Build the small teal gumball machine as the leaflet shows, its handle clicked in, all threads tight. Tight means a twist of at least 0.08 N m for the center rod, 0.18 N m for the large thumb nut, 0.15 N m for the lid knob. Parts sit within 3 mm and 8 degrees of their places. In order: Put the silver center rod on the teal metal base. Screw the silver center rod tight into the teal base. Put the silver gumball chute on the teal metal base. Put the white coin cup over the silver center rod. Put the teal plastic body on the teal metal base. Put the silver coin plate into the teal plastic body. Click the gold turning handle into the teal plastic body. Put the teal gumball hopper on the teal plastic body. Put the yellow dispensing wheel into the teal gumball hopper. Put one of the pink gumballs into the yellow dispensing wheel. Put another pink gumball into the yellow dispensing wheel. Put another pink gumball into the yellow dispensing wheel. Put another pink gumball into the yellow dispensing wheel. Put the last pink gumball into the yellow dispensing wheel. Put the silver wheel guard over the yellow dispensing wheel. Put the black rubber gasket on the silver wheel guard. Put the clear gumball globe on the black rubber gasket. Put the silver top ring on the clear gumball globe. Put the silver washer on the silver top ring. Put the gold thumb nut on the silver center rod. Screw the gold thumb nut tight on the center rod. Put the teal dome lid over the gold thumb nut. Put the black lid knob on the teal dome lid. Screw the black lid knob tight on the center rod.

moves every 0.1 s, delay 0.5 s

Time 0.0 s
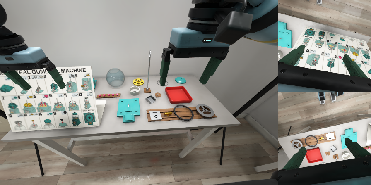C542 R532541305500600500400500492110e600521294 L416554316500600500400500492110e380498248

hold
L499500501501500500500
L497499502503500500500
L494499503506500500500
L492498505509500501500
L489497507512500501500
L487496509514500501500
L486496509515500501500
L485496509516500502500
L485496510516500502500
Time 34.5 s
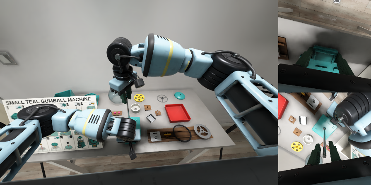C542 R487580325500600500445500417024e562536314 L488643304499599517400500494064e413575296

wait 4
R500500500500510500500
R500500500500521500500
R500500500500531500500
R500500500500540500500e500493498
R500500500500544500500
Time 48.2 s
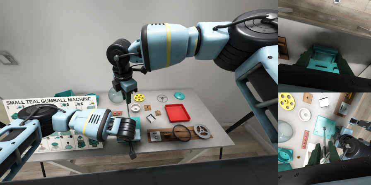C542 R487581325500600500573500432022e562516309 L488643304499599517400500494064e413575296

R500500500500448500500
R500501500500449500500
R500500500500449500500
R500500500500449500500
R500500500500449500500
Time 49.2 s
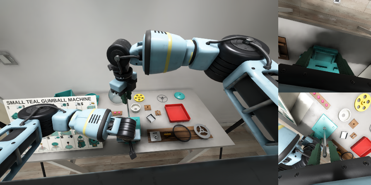C542 R487581326500600500527500596022e563527312 L488644304499599517400500494064e413575296

R500501500500448500500
R500500500500448500500
R500500500500449500500
R500500500500449500500
R500500500500448500500
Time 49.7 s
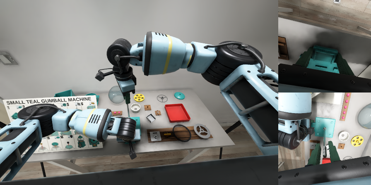C542 R487581325500600499444501583022e562531313 L488644304499599517400500494064e413575296

R500501500500449500500
R500500499500449500500
R500500500500449500500e500501501
R500500500500449500500
R500500500500449500500
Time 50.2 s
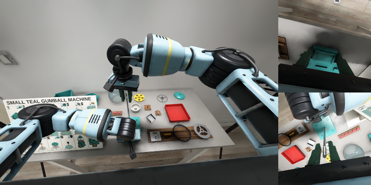C542 R487581325500600500400500499022e562534314 L488644304499599517400500494064e413575296

R500499500500452500500
R500500500500470500500
R500501500500489500500
hold
R500500500
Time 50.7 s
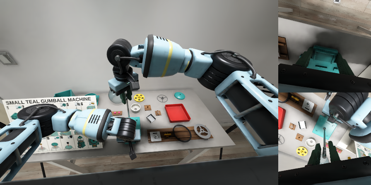C542 R487581325500600500444500417022e562536314 L488643304499599517400500494064e413575296

R500500500500501500478
hold
hold
hold
hold
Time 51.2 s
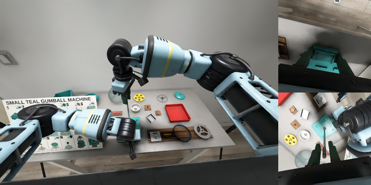C542 R487581325500600500468500405022e562537314 L488643304499599517400500494064e413575296

hold
R500500499500510500500
R500500499500523500500
R500500499500536500500
R500500499500547500500
R500500499500551500500
R500500500500551500500e500492498
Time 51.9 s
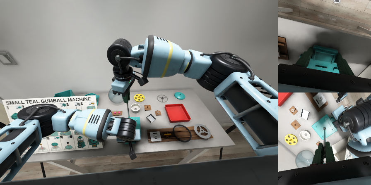C542 R487581325500600500466500406007e562536314 L488643304499599517400500494064e413575296

R500500500500551500500
R500500500500552500500
R500500500500552500500
R500500500500551500500
R500500500500551500500
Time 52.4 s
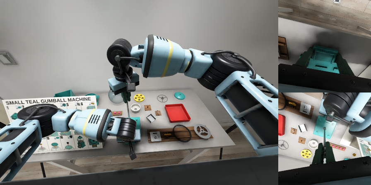C542 R487581325500600500410500457007e563534313 L488643304499599517400500494064e413575296

R500500500500551500500
R500500499500552500500
R500500499500551500500e500490498
R500500500500551500500
R500500499500552500500
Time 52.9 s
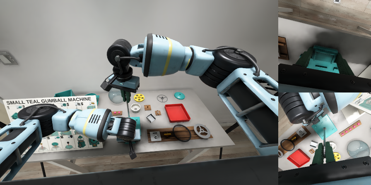C542 R487581325500600500414500551007e563532313 L488644304499599517400500494064e413575296

R500500499500551500500
R500500499500551500500
R500500499500551500500
R500500499500551500500
R500500499500551500500
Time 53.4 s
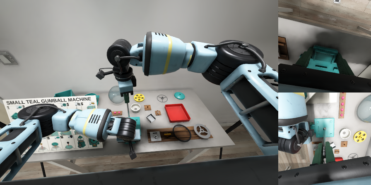C542 R486581325500600500494500600007e563528312 L488644304499599517400500494064e413575296

R500500499500551500500e498489497
R500500499500551500500
R500500499500552500500
R500500499500551500500
R500500499500551500500
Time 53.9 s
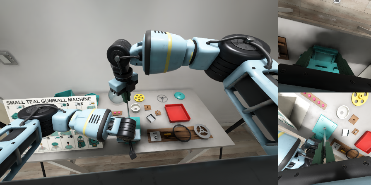C542 R487581326500600500579500561007e563525311 L488644304499599517400500494064e413575296

R500500499500551500500
R500500499500551500500e497487495
R500500499500551500500
R500500499500550500500
R499500499500541500500
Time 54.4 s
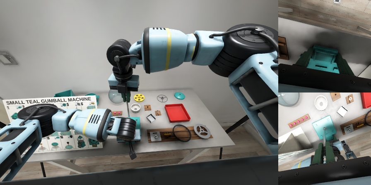C542 R487581325500600500595500469007e562519310 L488643304499599517400500494064e413575296

R499500499500529500500
R500500499500515500500
hold
hold
R500500499500500500515
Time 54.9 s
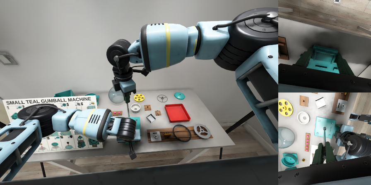C542 R487581325500600500530500405007e561513307 L488643304499599517400500494064e413575296

hold
hold
hold
R500500501500496500500
R500500501500478500500
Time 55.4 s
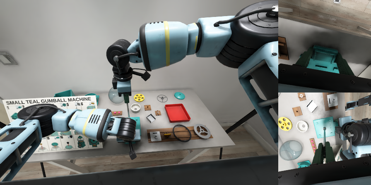C542 R487581325500600500511500401008e560512307 L488643304499599517400500494064e413575296

R500500500500459500500
R500500500500451500500
R500500500500449500500
R500500500500449500500
R500500500500449500500
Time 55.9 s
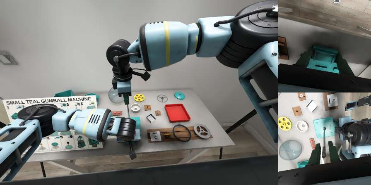C542 R487581325500600500518500402022e561513307 L488643304499599517400500494064e413575296

R500501500500449500500
R500500500500448500500e500507502
R500500500500449500500
R500500500500449500500
R500502500500448500500
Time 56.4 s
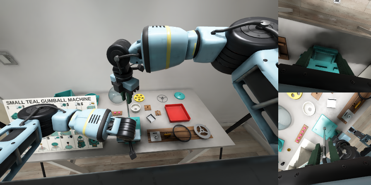C542 R487581325500600500593500464022e562520310 L488643304499599517400500494064e413575296

R500500500500448500500
R500500500500449500500
R500499500500449500500
R500500500500449500500
R500500500500448500500
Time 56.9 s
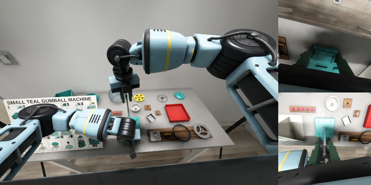C542 R487582326500600500587500549022e562525312 L488644305499599517400500494064e413575296

R500501500500449500500
R500500500500449500500e500503501
R500500500500449500500
R500500500500449500500
R500500500500449500500
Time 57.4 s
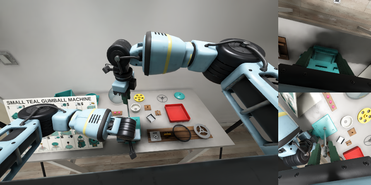C542 R487581326500600500508500600022e563529313 L488644304499599517400500494064e413575296

R499500500500448500500
R500500500500449500500
R500500500500449500500
R500500500500448499500
R500500500500449499500
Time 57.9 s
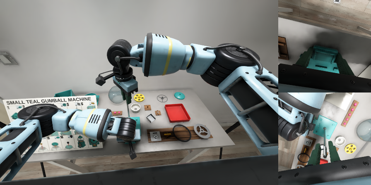C542 R487581325500600500422500563022e563532313 L488644304499599517400500494064e413575296

R500500500500449500500
R500501500499448500500
R500500500499448500500
R500500500500452500500e500500500
R500500500501470500500
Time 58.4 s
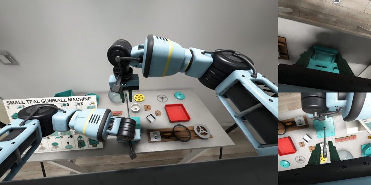C542 R487581325500600500404501471022e562535314 L488644304499599517400500494064e413575296

hold
hold
hold
R500500500500500500478
hold
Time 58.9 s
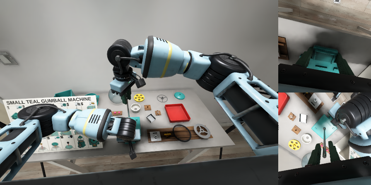C542 R487582325500600500465500407022e562537314 L488644304499599517400500494064e413575296

hold
hold
hold
hold
R500500499500511500500
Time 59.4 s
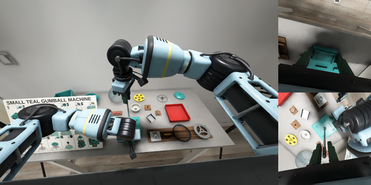C542 R487581325500600500468500405008e562537314 L488644304499599517400500494064e413575296

R500500499500524500500
R500500500500536500500
R500500500500546500500
R500500500500550500500
R500500500500551500500
R500500500500551500500
R500500500500551500500
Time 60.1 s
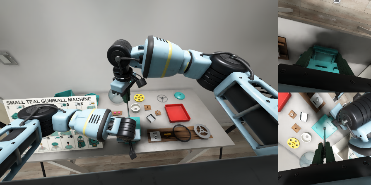C542 R487581325500600500446500416007e562536314 L488644304499599517400500494064e413575296

R500500500500551500500e500492499
R500500500500552500500
R501500500500552500500
R501500500500551500500
R500500500500551499500
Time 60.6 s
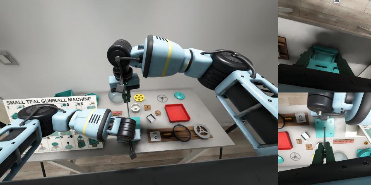C542 R487582325500600500400500495007e562535314 L488644304499599517400500494064e413575296

R500499500500552499500
R500500499500551500500
R500500499500551500500e500490498
R500500499500551500500
R500499499500552500500
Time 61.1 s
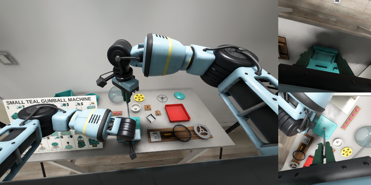C542 R487581325500600500440500580007e563531313 L488643304499599517400500494064e413575296

R500499499500551500500
R500499499500551500500
R500500499500552500500
R500500500500552500500
R500500500500552500500
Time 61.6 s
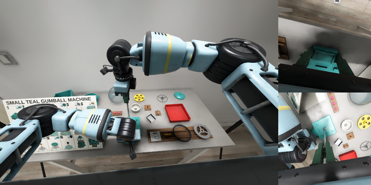C542 R487581325500600500532500595008e563527312 L488643304499599517400500494064e413575296

R500500500500551500500e498488496
R500500500500552500500
R500499500500552500500
R500499500500552500500
R500499501500552500500
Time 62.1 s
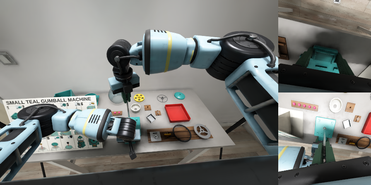C542 R487581325500600500598500517008e562523311 L488643304499599517400500494064e413575296

R500499500500551500500
R501500500500549499500
R500500500500540500500
R500500500500529500500
R500500499500516500500
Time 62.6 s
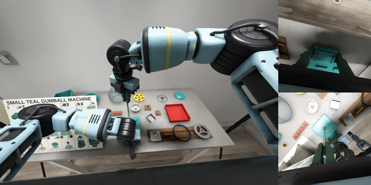C542 R487582325500600500576500435008e562517309 L488643304499599517400500494064e413575296

hold
hold
R501500500500500500527 L500500500500500500521
hold
R500499500
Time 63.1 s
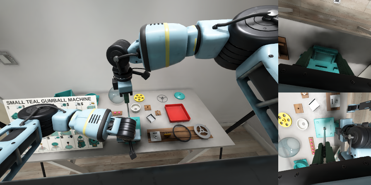C542 R487582325500600500513500401007e560513307 L488644304499599517400500494064e413575296

hold
R500500500
hold
hold
hold
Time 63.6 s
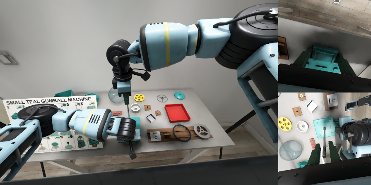C542 R487581325500600500511500401035e560513307 L488643304499599517400500494084e413575296

R505500500500498500506 L500497500
R512499501500495500517 L500493499
R520499503500491500500 L501488499
R526500504499488500509 L500485498e499489504
R530503506499486501500 L498480498500502500500
R531505509499483501503 L496476498501503500500
R528507512499482501500 L493473498501505500500
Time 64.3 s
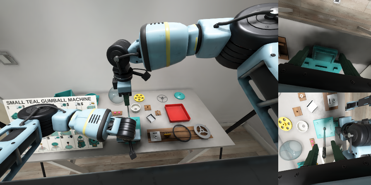C542 R489581325500600500515500401052e563513307 L488642304499599517400500494085e413574296

R525509512499482501500 L490473498501506500500
R524511513499482502500e521510499 L487472499501508500500
R523511514498482502504 L485473499501510500500
R523510514498482502500 L484473500502511500500
R522511513499482502500 L484474499502511500500
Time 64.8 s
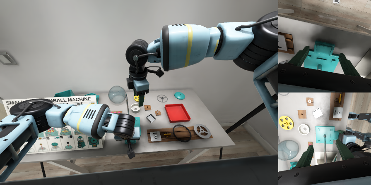C542 R504583329498600499542500409064e578517307 L486630303500598518400500499085e410567297

R520511512499482501500 L484473500502511500500
R517512511498482501500 L483473500501511500500e477479489
R512515509498482501500 L482473500501512499500
R507516506498482501505 L482474500502512499503
R502517502498482500500 L483475500502511500500
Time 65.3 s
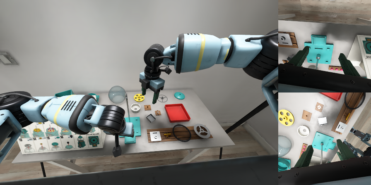C542 R517589337496600495570500429068e589524307 L478615302504598521401500517085e399557295

R499518501498483500497 L483476501502511499493
R499519501497483500500 L484476503503512498500
R498518501497482500500 L484477504503512498491
R498518501497482500500 L483478506503512498500
R498519501498482500500 L483479507503511498496
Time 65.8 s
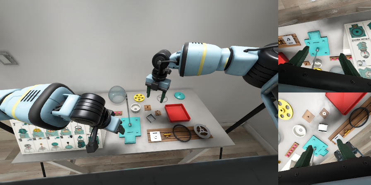C542 R523597341497599490590499457073e591531308 L469601302510597523408500538088e386547287

R498519502498482500500 L483479508503512497500
R498519502497482500500 L484479508503512497497
R499519501497482500500 L484480507503512497500
R499519501498482500500 L484480507503512497496e486495478
R499519502498483500500 L484479508504512497500
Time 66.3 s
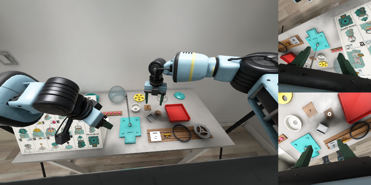C542 R522606341501599484599497486070e586538311 L461589304519595525417501556073e374543275

R498519502497483500500 L485479507504512497497
R498518501497482500500 L485481507503511497500
R498518501498482500500 L486483506502510497500
R499517502498484500500 L489485505502508498500
R499514502498487500500 L491488504502507499497
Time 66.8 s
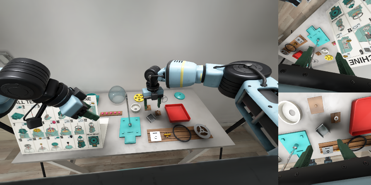C542 R521618342507598480597498524070e580545313 L451576309531592525434501575066e366541262

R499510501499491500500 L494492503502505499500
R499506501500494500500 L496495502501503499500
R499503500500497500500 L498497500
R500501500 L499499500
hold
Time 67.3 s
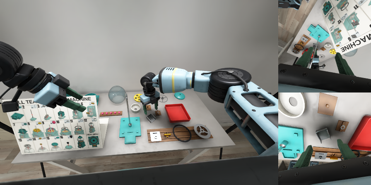C542 R521626343513597478586499551070e574551314 L445568312539589523448500585060e363541256

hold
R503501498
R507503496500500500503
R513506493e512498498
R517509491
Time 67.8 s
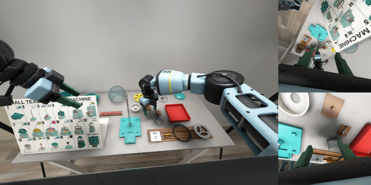C542 R520629343515597479582500557070e573552314 L443566312541588523451500587060e362541255

R520511490500501500495
R520515489500501500494
R517516490
R513517492
R508516494
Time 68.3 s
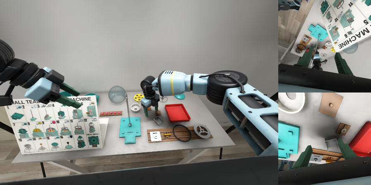C542 R524631341515597479582500557073e578551313 L443566312541588523451500587060e362541255

R504514496
R502511497
R501507499
hold
hold
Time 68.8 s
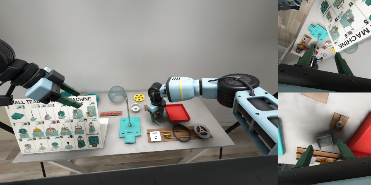C542 R533639336515597479582499557067e586555311 L443566313541588523451500587060e362541255

hold
R500500500500500500463
hold
hold
hold
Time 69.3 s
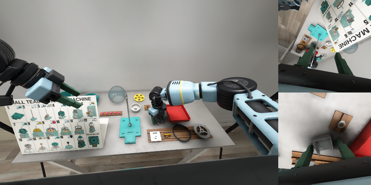C542 R534643335515597479582500557067e586557311 L443566313541588523451500587060e362541255

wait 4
R500497500
R500493500
R500487500
R500483499499499500500
R500482498499496500500
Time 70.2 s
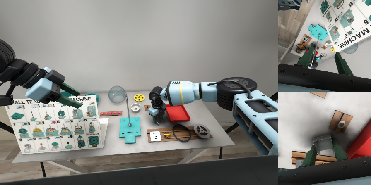C542 R534643335515597479582500557043e586557311 L443566313541588523451500587060e362541255

R499484497500493500500
R499487495500490500500
R500492493500487500500
R500495493500484500500
R500496493500483500500
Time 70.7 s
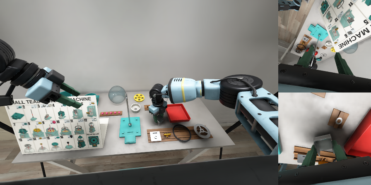C542 R534636335515596479581500559043e587553311 L443566313541588523451500587060e362541255

R500497492499483500500e499493501
R500497492500482500500
R499497492500482500500
R500496492500483500500
R500497492500483500500
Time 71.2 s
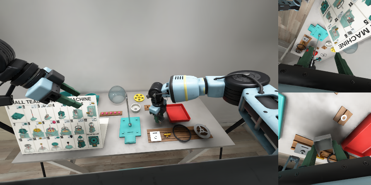C542 R534632331520597484563500578043e588550311 L443566313541588523451500587060e362541255

R500497492500483500500
R499497493500482500500
R499497493500482500500
R499497492499483500500
R499497492499483500500
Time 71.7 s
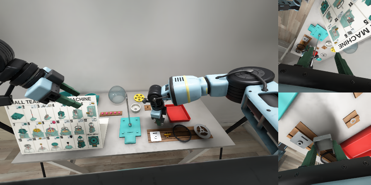C542 R534630326524597491534500594043e588547311 L443566312541588523451500587060e362541255

R499497492500482500500
R499497492500482500500
R498497492500483500500e499493500
R497497492500483500500
R495498493500483500500
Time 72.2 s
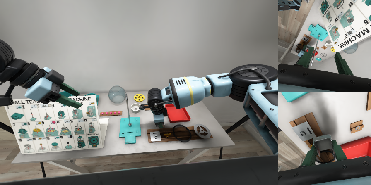C542 R533628322526597499501501600043e589545311 L443566312541588523451500587060e362541255

R493499494500483500500
R491500494500482500500
R489500495500482500500
R487500494500483500500
R486501494500483500500
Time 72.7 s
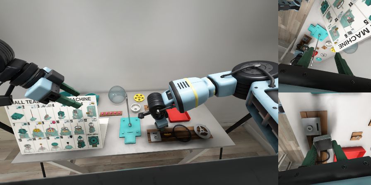C542 R532627318525597508468500595043e588542311 L443566312541588523451500587060e362541255

R487501494500482500500
R487501495500482500500
R487500495500483500500e489496502
R486500494500483500500
R486501494500483500500
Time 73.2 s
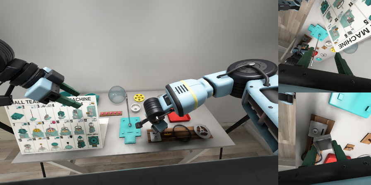C542 R525627315521597516438500579043e584541312 L443566312541588523451500587060e362541255

R487501495500483500500
R487501495499482500500
R487500494499482500500
R486500494500483501500
R485501495500483501500
